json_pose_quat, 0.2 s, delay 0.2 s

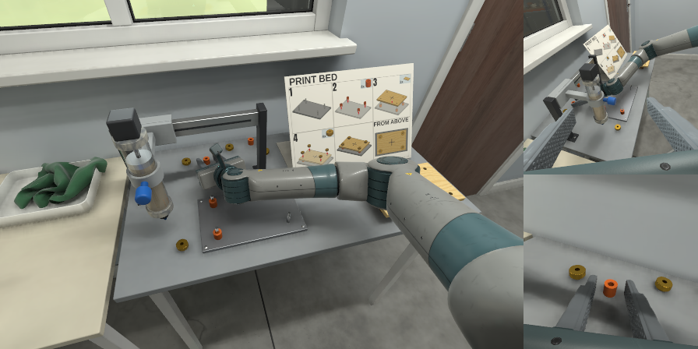R 790 -1 26, 89 25 -37, 27 -96 0, 43. L 402 311 391, 37 -82 -44, -91 -41 0, 110. Base. Head -14 44. Camera 134 -18 573, 70 -17 -70, -24 -97 0
{"right": {"position": [0.790, -0.001, 0.026], "rotation": [0.075, -0.821, -0.112, -0.554], "gripper": 0.043}, "left": {"position": [0.402, 0.311, 0.391], "rotation": [0.288, 0.713, -0.460, 0.444], "gripper": 0.110}, "base": [0.000, 0.000, 0.000], "head": [-0.243, 0.767]}

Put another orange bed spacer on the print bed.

{"right": {"position": [0.803, 0.003, 0.019], "rotation": [0.074, -0.820, -0.113, -0.556]}}
